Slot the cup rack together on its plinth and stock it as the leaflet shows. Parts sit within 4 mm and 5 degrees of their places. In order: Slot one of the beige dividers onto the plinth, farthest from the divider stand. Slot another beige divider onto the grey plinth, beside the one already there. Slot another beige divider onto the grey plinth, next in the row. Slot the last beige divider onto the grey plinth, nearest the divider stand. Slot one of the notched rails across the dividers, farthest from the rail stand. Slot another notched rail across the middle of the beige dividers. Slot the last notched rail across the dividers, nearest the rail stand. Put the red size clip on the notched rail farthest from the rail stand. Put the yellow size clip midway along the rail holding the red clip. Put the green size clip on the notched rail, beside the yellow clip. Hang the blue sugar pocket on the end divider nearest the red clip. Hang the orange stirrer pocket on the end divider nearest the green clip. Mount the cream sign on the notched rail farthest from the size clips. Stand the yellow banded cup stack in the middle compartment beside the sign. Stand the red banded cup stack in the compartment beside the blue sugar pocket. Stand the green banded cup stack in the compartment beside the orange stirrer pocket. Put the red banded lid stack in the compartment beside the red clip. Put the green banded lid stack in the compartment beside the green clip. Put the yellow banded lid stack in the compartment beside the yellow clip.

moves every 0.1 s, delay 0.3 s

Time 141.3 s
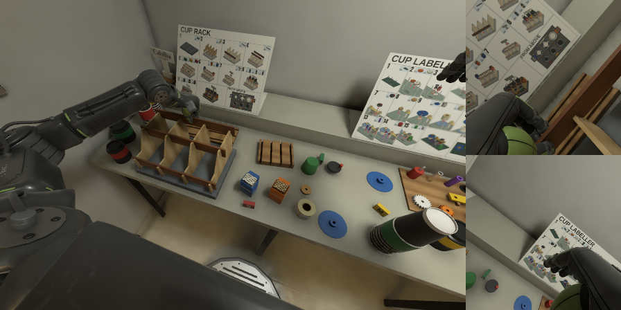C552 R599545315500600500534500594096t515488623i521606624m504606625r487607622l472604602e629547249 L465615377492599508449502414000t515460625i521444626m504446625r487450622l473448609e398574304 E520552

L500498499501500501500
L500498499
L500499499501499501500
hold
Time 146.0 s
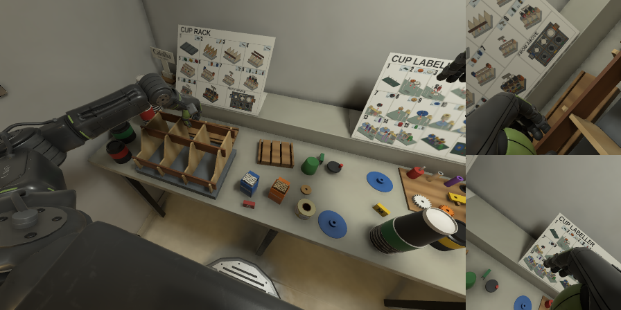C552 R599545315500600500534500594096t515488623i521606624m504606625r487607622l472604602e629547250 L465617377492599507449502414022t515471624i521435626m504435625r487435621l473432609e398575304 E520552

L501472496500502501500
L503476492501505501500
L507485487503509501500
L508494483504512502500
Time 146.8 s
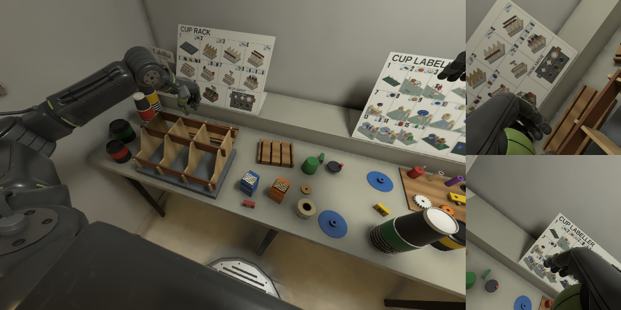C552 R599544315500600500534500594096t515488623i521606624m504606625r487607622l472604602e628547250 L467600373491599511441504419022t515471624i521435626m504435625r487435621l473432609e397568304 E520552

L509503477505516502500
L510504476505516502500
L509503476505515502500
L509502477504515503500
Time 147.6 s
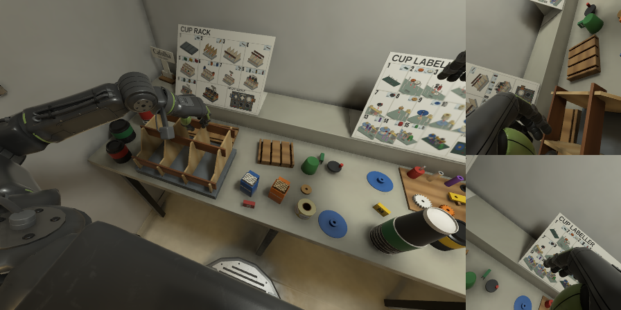C552 R599544316500600500534500594096t515488623i521606624m504606625r487607622l472604602e629547250 L475603354493595530410508456022t515471624i521435626m504435625r487435621l473432609e389565296 E520552

L509504477505515502500
L509504477505515502500
L509504478504516502500
L508503478504516502500
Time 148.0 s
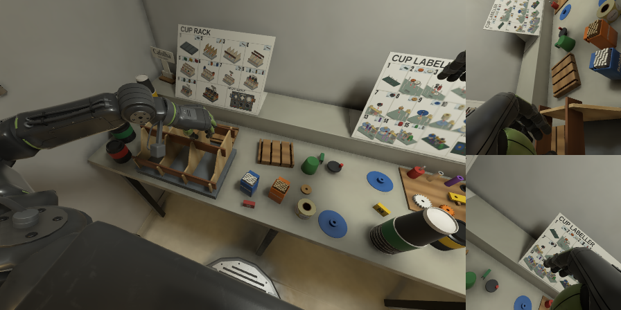C552 R599544316500600500534500594096t515488623i521606624m504606625r487607622l472604602e628547250 L479604345498592539402507479022t515471624i521435626m504435625r487435621l473432609e387564293 E520552

L507503480505514502500
L506503481504512502500
L505501484503511502500
L505500487502509501500
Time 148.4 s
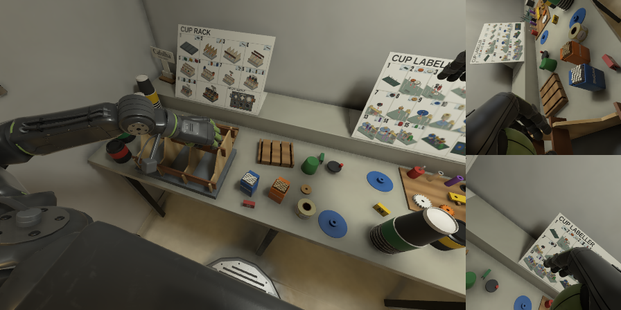C552 R599544316500600500534500594096t515488623i521606624m504606625r487607622l472604602e628547250 L483606337504590544400505499022t515471624i521435626m504435625r487435621l473432609e386563292 E520552

L503500491502505501500
L502500494501503501500
L501500496
L501499498
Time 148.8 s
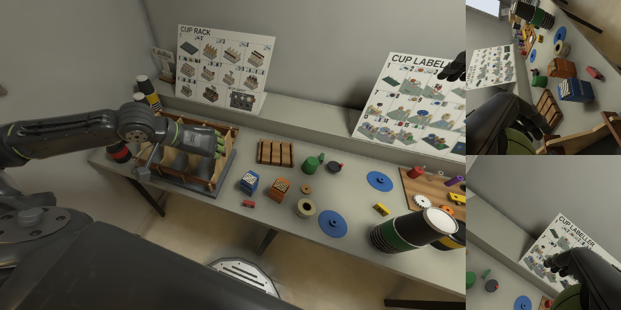C552 R599544316500600500534500594096t515488623i521606624m504606625r487607622l472604602e628547250 L486607330510587548402501519022t515471624i521435626m504435625r487435621l473432609e386563291 E520552

hold
hold
B500499500
B497491500
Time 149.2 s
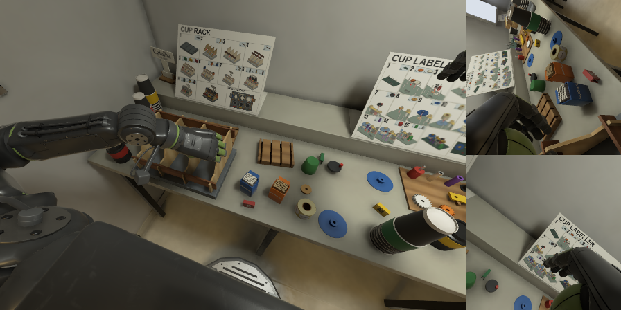C552 R599544316500600500534500594096t515488623i521606624m504606625r487607622l472604602e628547250 L486608328511587548402500521022t515471624i521435626m504435625r487435621l473432609e386563292 E520552

B492477500
B487463500
B484454499
B483452499
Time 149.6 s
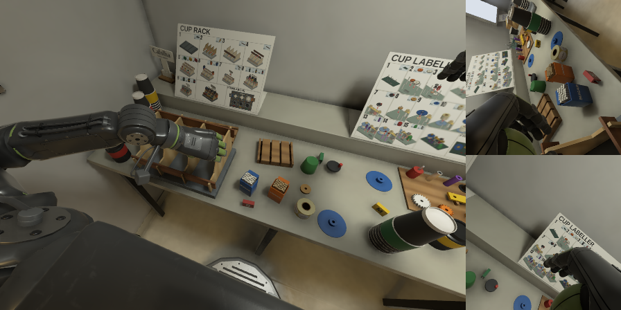C552 R599544315501600499534500594096t515488623i521606624m504606625r487607622l472604602e629547249 L487608328511587548402501521022t515471624i521435626m504435625r487435621l473432609e387563291 E520552

B485457500
B489469500
B495485500
hold
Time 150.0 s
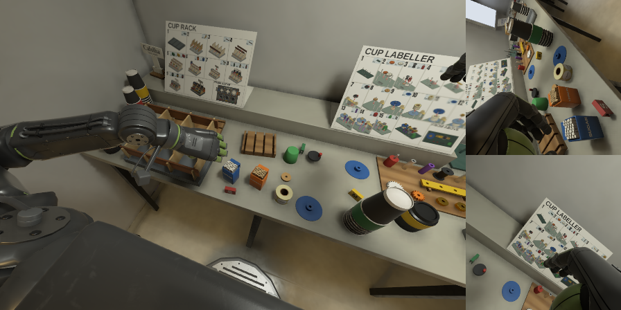C552 R600545315500600500534500594096t515488623i521606624m504606625r487607622l472604602e626547252 L487607328510587549402500521022t515471624i521435626m504435625r487435621l473432609e384564295 E520552

hold
hold
hold
hold
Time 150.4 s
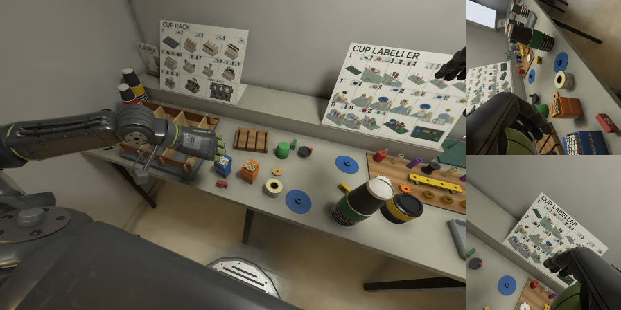C552 R598544316500600500534500594096t515488623i521606624m504606625r487607622l472604602e627547251 L485607329511587549402500521022t515471624i521435626m504435625r487435621l473432609e385563291 E520552

hold
hold
hold
hold
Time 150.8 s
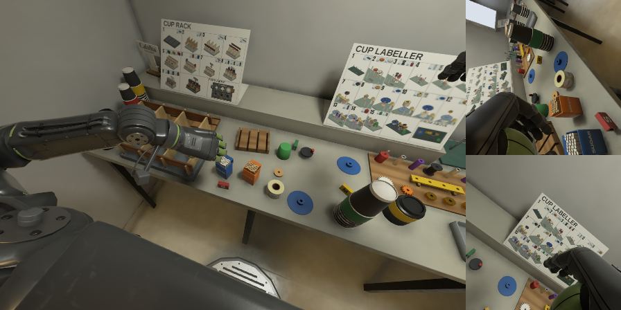C552 R599544315500600500534500594096t515488623i521606624m504606625r487607622l472604602e628547250 L486607328511587548402500521022t515471624i521435626m504435625r487435621l473432609e386563292 E520552

Lt500503501i500496501m500502499
Lt500513502i499484502m501513489r501509495l501504499
Lt500528502i496470501m501519472r502522479l504518490
Lt500535498i495466497m502518459r503526458l506527474
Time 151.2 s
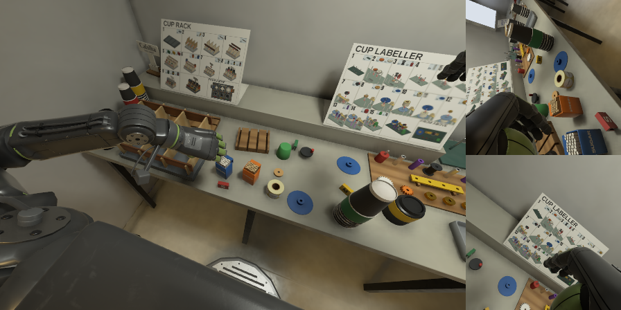C552 R599544316500600500534500594096t515488623i521606624m504606625r487607622l472604602e629547250 L487607328511587548402500521022t515471624i521435626m504435625r487435621l473432609e387563292 E520552

Lt500528496i495476495m501508466r502515455l506524460
Lm501502478r501503471l502510462
Li499494498l500501478
Lr500500497l500499493
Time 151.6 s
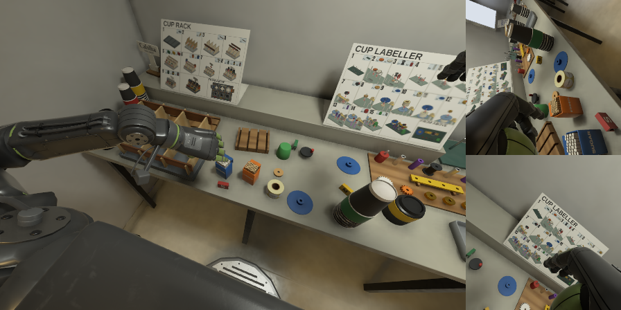C552 R599544316500600500534500594096t515488623i521606624m504606625r487607622l472604602e628547250 L486607328511587548402500521059t515503626i517402626m505456589r490461589l478456591e386563292 E520552

Lr500500498l500500498
Lm500500499r500499497l500500498
Lt500497501i500501501r500499497
L500500499t500488502i500512502
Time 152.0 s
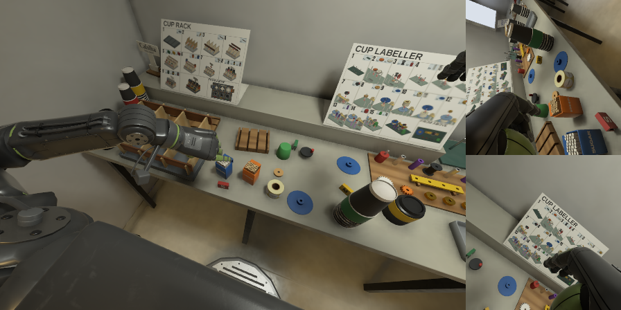C552 R599544316500600500534500594096t515488623i521606624m504606625r487607622l472604602e628547250 L486607328511587548402500521071t515512623i515395624m506457575r490461569l479461562e386563292 E520552

L501502499i500511501
L502507498t500487500i500514500
L503513497t500491500i500511500
L505520497t500491499i500506500
L507525497t500496500i500505500
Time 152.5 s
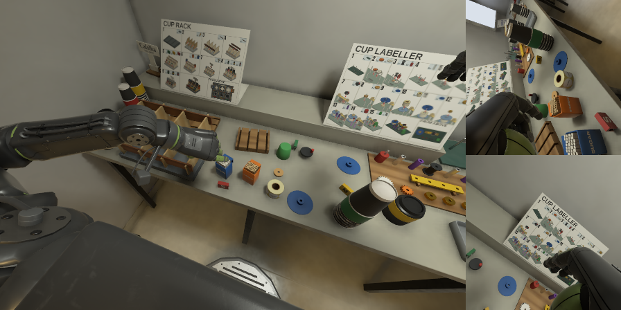C552 R599544316500600500534500594096t515488623i521606624m504606625r487607622l472604602e628547250 L487608328511587548402500521055t515501625i515406625m506457574r490460566l479461560e387564292 E520552

L509529496t500496500
L510533495t500497500i500505500
L509533496t501489499i501512499m500500497r500500497l500499498
R500499498 L508530496t500497500i500504500m500500499r500500499l500499500
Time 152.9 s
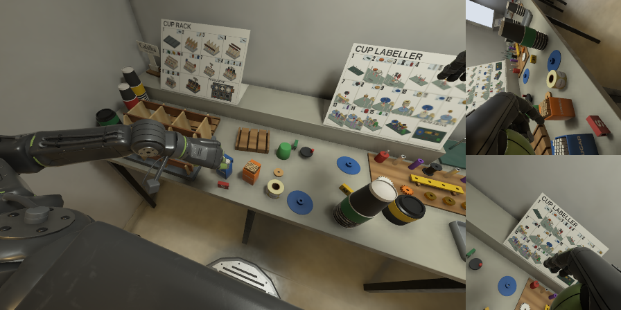C552 R599544316500600500534500594096t515488623i521606624m504606625r487607622l472604602e628547250 L489618328511587548402500521041t515492624i515416625m506457574r490460566l479461560e388568293 E520552

L507525497t500502500i500496500m500500501r500500501
L506520497l500500501
L504514497t500503500
L502510498
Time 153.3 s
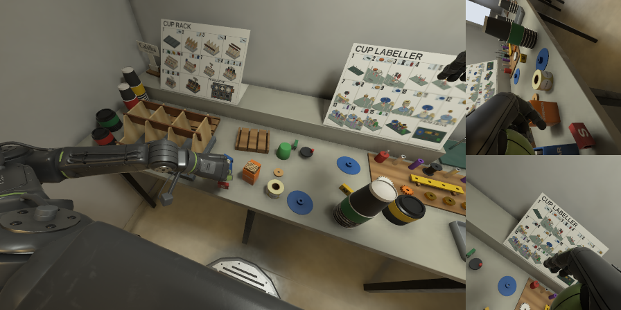C552 R599544316500600500534500594096t515488623i521606624m504606625r487607622l472604602e628547250 L493630326511587548402500521029t515485624i516425625m506456572r490460564l478461559e392577295 E520552

L501505499
hold
hold
hold
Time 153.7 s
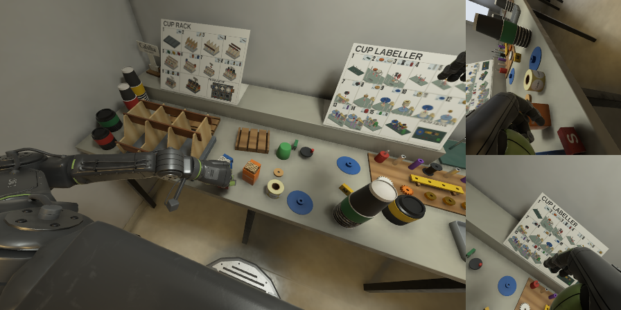C552 R599544315500600500534500594096t515488623i521606624m504606625r487607622l472604602e628547250 L495637326511587548402500521038t515490624i515417625m506457574r490460566l478461560e394582295 E520552

L500501499
L500503499
L500507498
L500511498
L500513499
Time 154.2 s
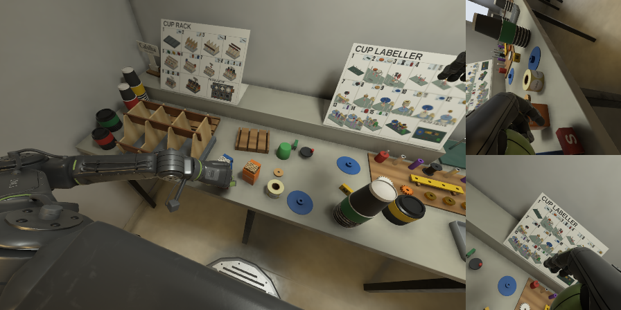C552 R599544315500600500534500594096t515488623i521606624m504606625r487607622l472604602e628547250 L495639326511587548402500521038t515490624i515417625m506456574r490460566l478461560e394583295 E520552

L500512499
L499508499
L499504499
L499502499
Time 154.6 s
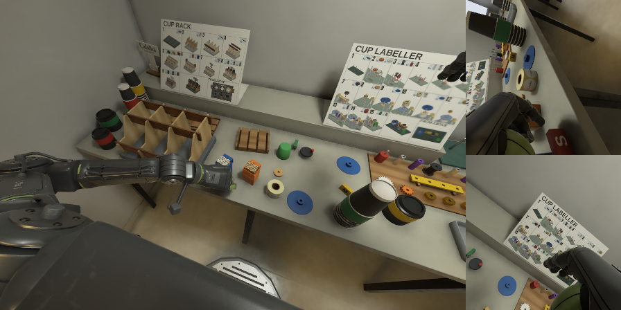C552 R599544315500600500534500594096t515488623i521606624m504606625r487607622l472604602e628547250 L495644326511587548402500521038t515490624i515417625m506456574r490460566l478461560e395585294 E520552

hold
hold
hold
Lt500494500i500506500
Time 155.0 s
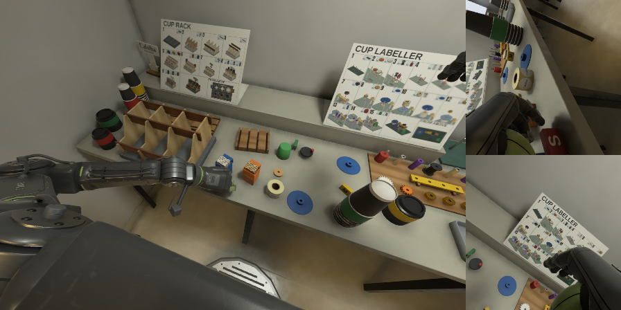C552 R599544315500600500534500594096t515488623i521606624m504606625r487607622l472604602e628547250 L495646326511587549402500521038t515490624i515417625m506456574r490460566l478461560e395586293 E520552

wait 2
Lt500496500i500505500
Lt500497500
L500499499t500497500i500504500
Lt500496500i499504500
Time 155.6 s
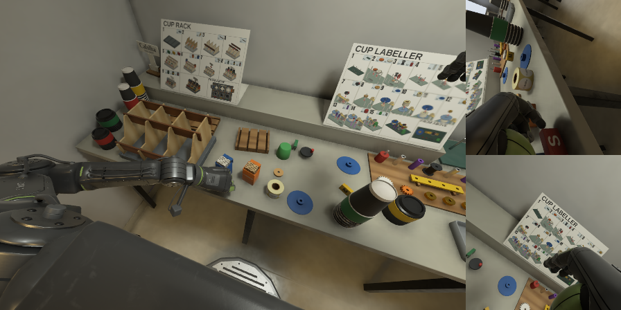C552 R599544315500600500534500594096t515488623i521606624m504606625r487607622l472604602e628547250 L495646325511587548402500521030t515484624i515422625m506456574r490460566l478461560e395586293 E520552

Lt500496500i499504500
Lt500496500i500504500
Li501503500r500500499
Lt500493499i501507499m500500498r500500498l501500498
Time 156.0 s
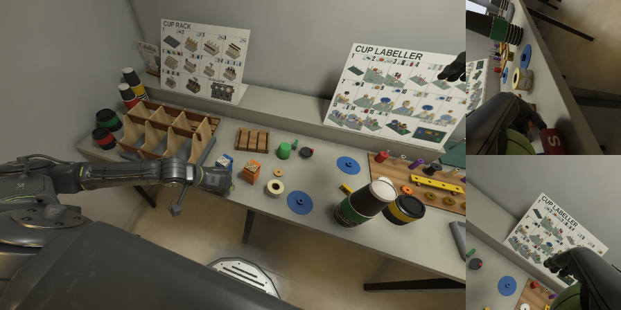C552 R599544315500600500534500594096t515488623i521606624m504606625r487607622l472604602e628547250 L495646325511587548402500521024t515481624i515427625m506457574r490460566l478461560e395586293 E520552

Lt501489498i501511498m500500497r500500497
Lm500500497r500500497l501500497
Lt501487497i501513497m500500497r500500497
Lm500500497r500500497l501500498
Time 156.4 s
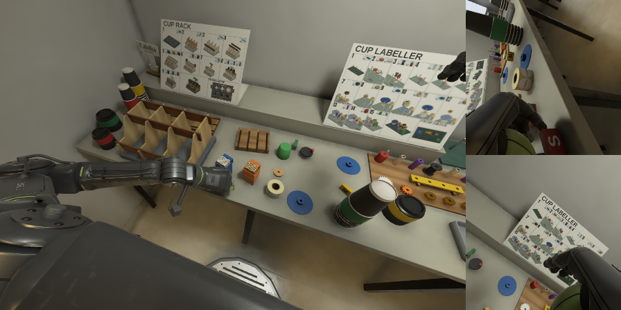C552 R599544315500600500534500594096t515488623i521606624m504606625r487607622l472604602e628547250 L495646325511587548402500521022t515479625i515428625m506457573r490460565l479461559e395586293 E520552

Lt501488498m500500497r500500497l500500498
Lm500500497r500500497l500500498
L500497499
L500494499m500500497r500499497l500499498
L500488498
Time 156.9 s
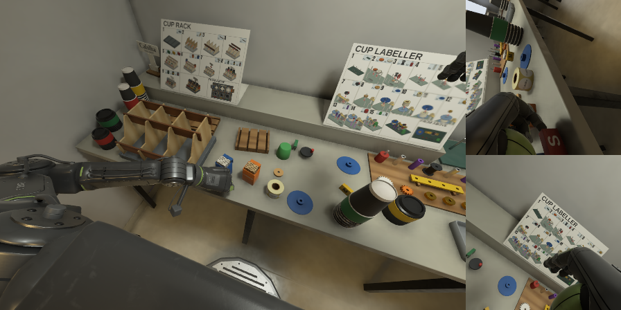C552 R599544315500600500534500594096t515488623i521606624m504606625r487607622l472604602e628547250 L495646325511587548402500521021t515479624i515429625m506456569r490460561l479460555e395586293 E520552

L500482498m500500497l500499498
L500475498m500499498r499499499l500499498
L500470498
L500467498
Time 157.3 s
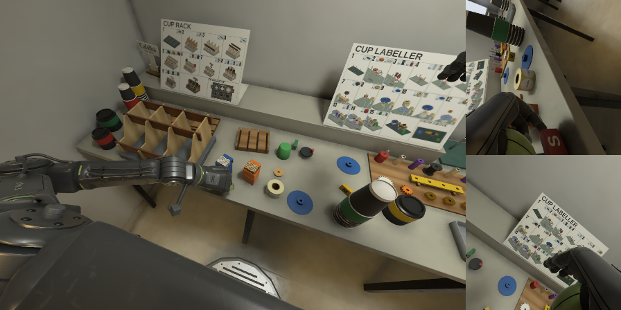C552 R599544315500600500534500594096t515488623i521606624m504606625r487607622l472604602e628547250 L495644325511587548402500521021t515479624i514429625m506456566r491460558l479460553e395585294 E520552

L498465499m500499499r500499499
L493466501
L486469503500501500500
L477475506
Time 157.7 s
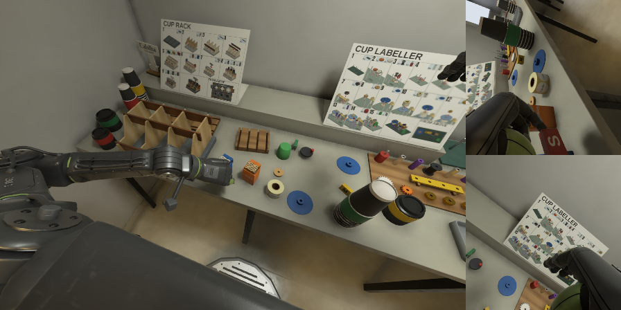C552 R599544315500600500534500594096t515488623i521606624m504606625r487607622l472604602e628547250 L495634325511587549402500521022t515479624i514429625m506456564r490459557l478459551e393580295 E520552

L467484510500502500500
L461492513500503500500
L458497515
L457499515501502499500
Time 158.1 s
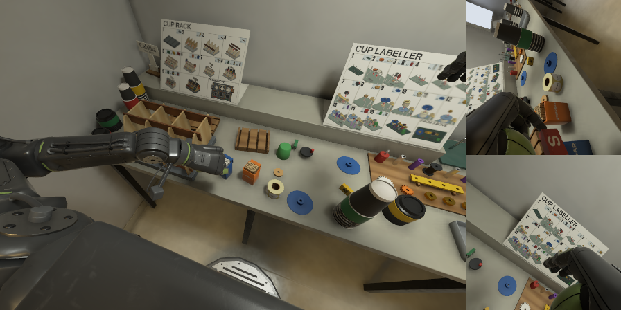C552 R599544315500600500534500594096t515488623i521606624m504606625r487607622l472604602e628547250 L489619326511587548402500522022t515479624i514429625m506455563r490458556l478459551e388569293 E520552

L457499516
L457500516500502500500
L457500516500503500500
L456499515
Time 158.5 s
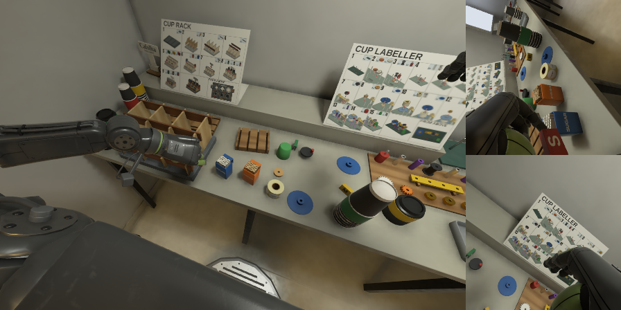C552 R599544315500600500534500594096t515488623i521606624m504606625r487607622l472604602e629547250 L474617331513587548403500525022t515479624i514429625m506455563r490458556l478459551e381553281 E520552

L456499515501502500500t500488498r500499499
L456500515501503500500
L458500516
L458499516500502500500
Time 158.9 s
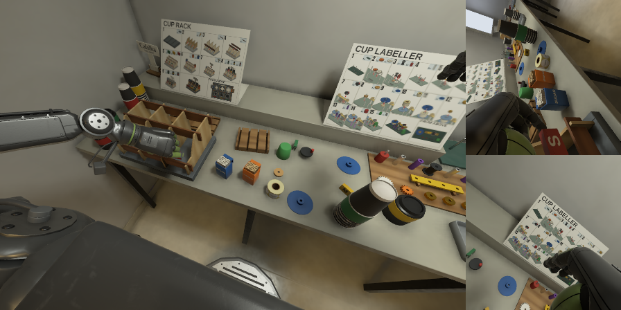C552 R599544316500600500534500594096t515488623i521606624m504606625r487607622l472604602e629547250 L453617339515586548404501528022t515479624i514429625m506455563r490458556l478459551e379544274 E520552

L458500516500502500500
L457501516501502500500
L457500515501502500500
L459500514500502500500
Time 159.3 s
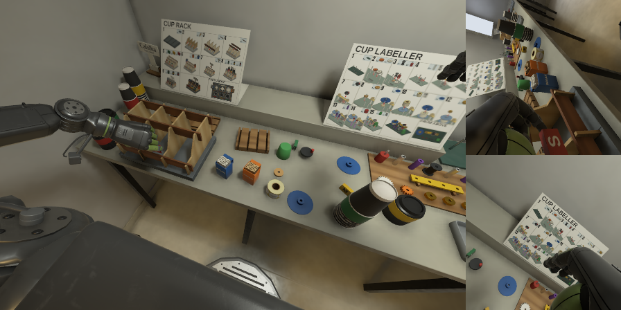C552 R599544316500600500534500594096t515488623i521606624m504606625r487607622l472604602e629547250 L436618346517586548405501531022t514479624i514429625m506455563r490457556l478459551e378544272 E520552

L463500513500502500500
L469501511
L476502509501501501500
L484506506
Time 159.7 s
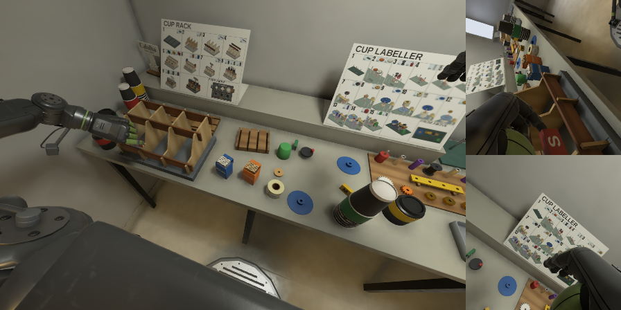C552 R599544316500600500534500594096t515488623i521606624m504606625r487607622l472604602e629547250 L416618353519585548406502534022t514479624i514429625m506455563r490457556l478459551e379547274 E520552

L492510502
L497512499
L499508499
L500504499
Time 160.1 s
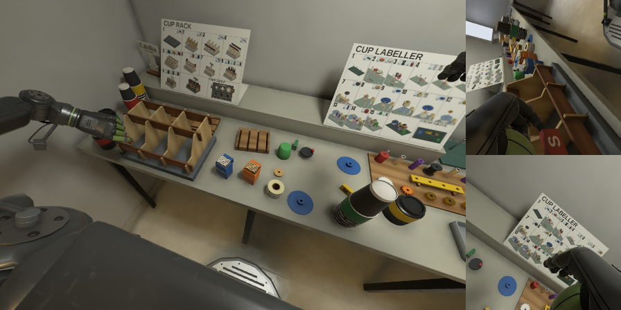C552 R599544315500600500534500594096t515488623i521606624m504606625r487607622l472604602e629547250 L405620358520585549407502536022t514479624i514429625m506455563r490457556l478459551e380551278 E520552

hold
hold
hold
hold
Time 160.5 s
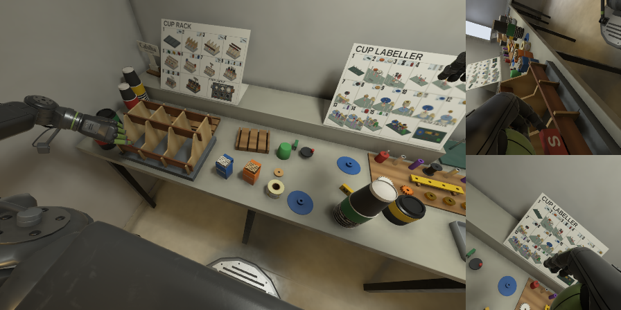C552 R599544315500600500534500594096t515488623i521606624m504606625r487607622l472604602e629547250 L404624358520585548407501536022t514479624i514429625m506455563r490457556l478459551e380552279 E520552

hold
L502498499
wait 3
L500499498499500500500
L500499499499500501500
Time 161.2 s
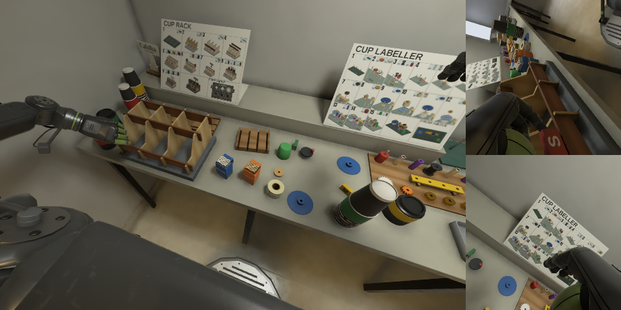C552 R599544315500600500534500594096t515488623i521606624m504606625r487607622l472604602e629547250 L404624358520585548407501536022t514479624i514429625m506455563r490457556l478459551e380552279 E520552

L501499499499499501500
L501500499499499501500
L500501499499499501500
L501501500499499501500
L500502499
